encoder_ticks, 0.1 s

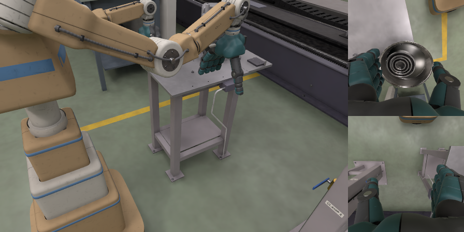R joints 56 5 58 10 -110 -76, 659 -142 914, 0 0 -100, 0 100 0, 156, tips 0 -96 181, 43 93 184, 14 93 184, -14 93 184, -43 93 184. L joints 35 28 61 26 -95 -18, 597 414 784, 2 0 -100, -97 26 -2, 142, tips 0 87 181, 43 -81 184, 14 -81 184, -14 -81 184, -43 -81 184. Torso joints 540. Camera 72 -784 1406, 38 67 -63, 87 -49 1
2680,2101,2706,2165,800,1186,156,0,-96,181,43,93,184,14,93,184,-14,93,184,-43,93,184,2441,2362,2746,2341,968,1843,142,0,87,181,43,-81,184,14,-81,184,-14,-81,184,-43,-81,184,540

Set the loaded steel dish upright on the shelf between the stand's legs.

2680,2101,2706,2165,801,1185,156,0,-96,181,43,93,184,14,93,184,-14,93,184,-43,93,184,2359,2361,2893,2357,910,1846,128,0,62,186,43,-70,186,14,-69,186,-14,-69,186,-43,-70,186,540
